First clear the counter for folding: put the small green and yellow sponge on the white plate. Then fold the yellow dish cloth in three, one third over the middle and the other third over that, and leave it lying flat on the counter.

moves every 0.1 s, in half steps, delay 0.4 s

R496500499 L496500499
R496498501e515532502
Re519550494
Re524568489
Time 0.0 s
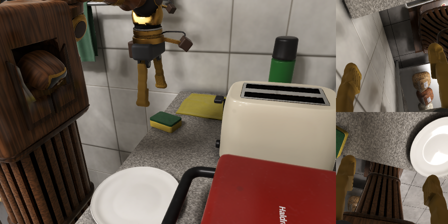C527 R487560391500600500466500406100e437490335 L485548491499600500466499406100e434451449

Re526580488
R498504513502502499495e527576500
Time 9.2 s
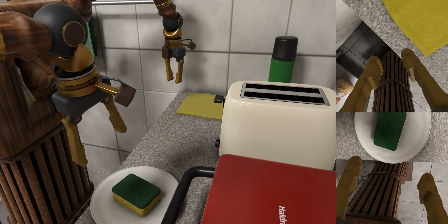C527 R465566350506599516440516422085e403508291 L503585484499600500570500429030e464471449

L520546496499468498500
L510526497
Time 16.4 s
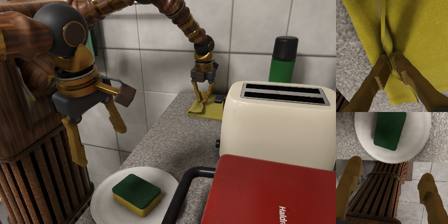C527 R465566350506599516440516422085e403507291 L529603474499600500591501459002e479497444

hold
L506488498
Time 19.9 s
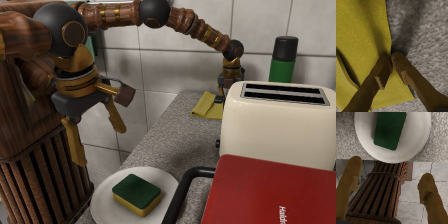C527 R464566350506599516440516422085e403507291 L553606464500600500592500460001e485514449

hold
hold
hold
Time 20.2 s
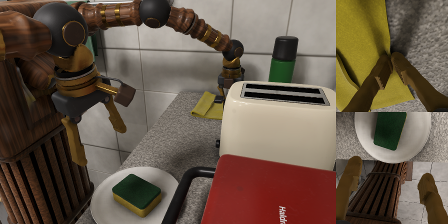C527 R464566350506599516440516422085e403507291 L553606464500600500592499460001e485514448

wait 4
L485480505
L472462511
L451446519500502500500
L431442527
L414450534
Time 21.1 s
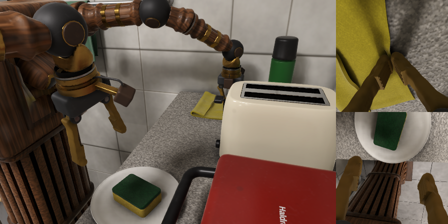C527 R464566350506599516440516422085e403507291 L553606464500600500592499460001e485514448

L406466541
L402486542e485466492
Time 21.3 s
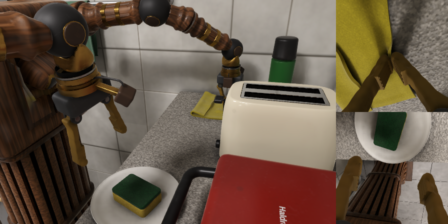C527 R465566350506599516440516422085e403507291 L552605464500600499592499460001e484512448

L404506542
L421524535
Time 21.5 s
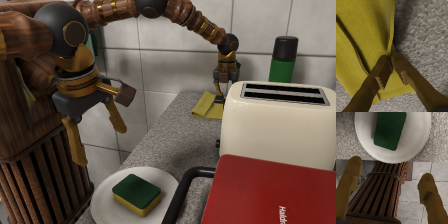C527 R465566350506599516440516422085e403507291 L549601466501600499591499460001e482505446

L442534524
L467528514
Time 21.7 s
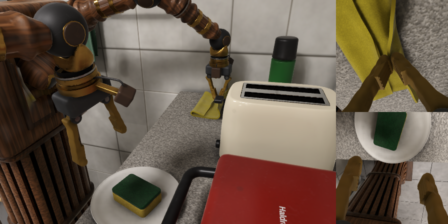C527 R465566350505599516440516422085e403507291 L541597469501600499591499459000e479498445

L481518508
hold
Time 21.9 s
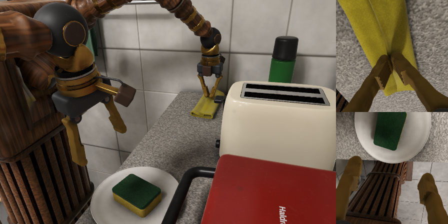C527 R464566350505599516440516422085e403507291 L535597472501600500591499459000e478494445

hold
hold
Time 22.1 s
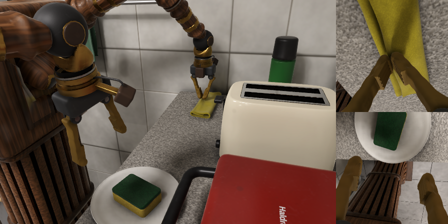C527 R464566350506599516440516422085e403507291 L528599475501600499591499459000e477492445

hold
hold
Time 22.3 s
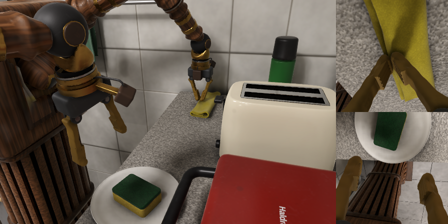C527 R465566350506599516440516422085e403507291 L527601475500600499591499459000e478493446

hold
hold
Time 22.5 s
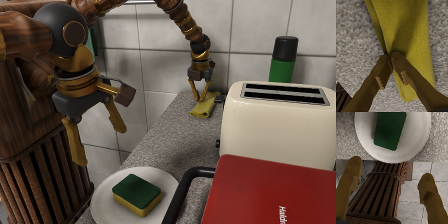C527 R465566350506599516440516422085e403507291 L526602475500600500591500459000e478493446

hold
hold
hold
L496498501500500500512
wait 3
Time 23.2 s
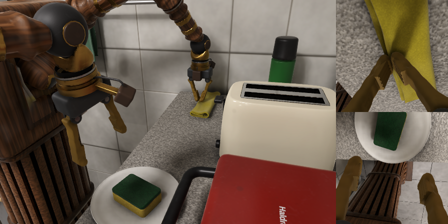C527 R465566350506599516440516422085e403507291 L526602475500600500591500459000e478493446

L495492504
L489480505
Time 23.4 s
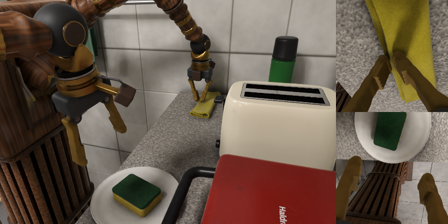C527 R465566350506599516440516422085e403507291 L526602475500600500591500459010e478493446

L485466507
L481456508
L481460508
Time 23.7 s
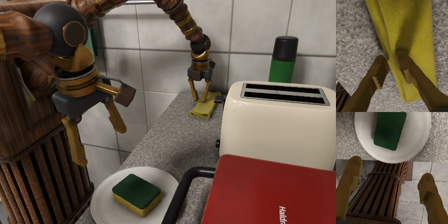C527 R465566350506599516440516422085e403507291 L526602475500600500591500459012e478493446

hold
hold
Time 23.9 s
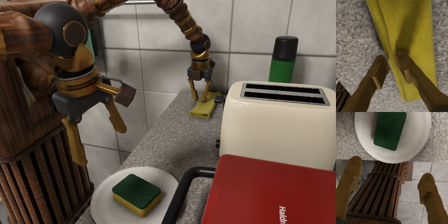C527 R465566350506599516440516422085e403507291 L526601476500600500591500459012e478492446

hold
hold
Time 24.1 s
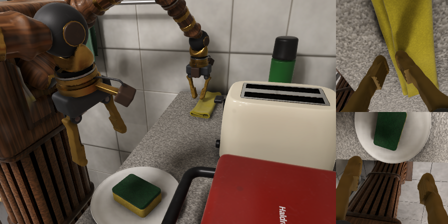C527 R465566350506599516440516422085e403507291 L525598476500600500591500459012e476490446

L494472500500500500540
L489444493500500500540
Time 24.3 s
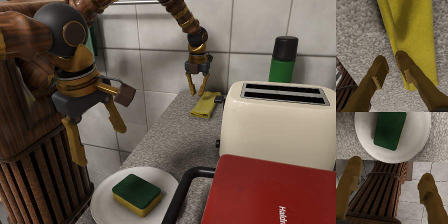C527 R464566350506599516440516422085e403507291 L524595477500600500591500459012e475487446

L477416472500500500540e466478458
L461406447500500500540e449462449
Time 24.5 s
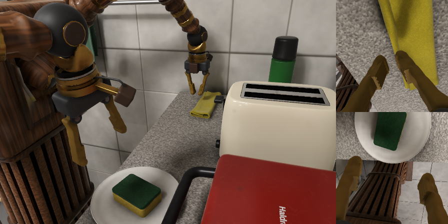C527 R465566350506599516440516422085e403507291 L524595477500600500591500459012e475487446

L445408423500500500540e435446453
L437418410500500500539e429438467
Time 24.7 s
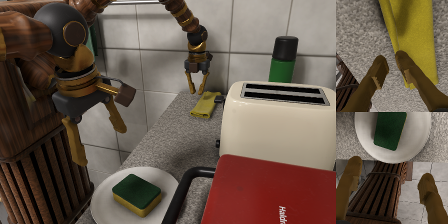C527 R465566350506599516440516422085e403507291 L524593477500600500591500459016e475487446

L438432412e437442484
L446446425e450456494
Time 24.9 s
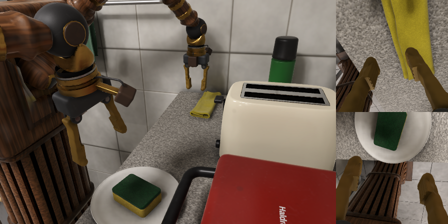C527 R465566350506599516440516422085e403507291 L522587474500600500591500459051e472483444

L463464448e475480499
hold
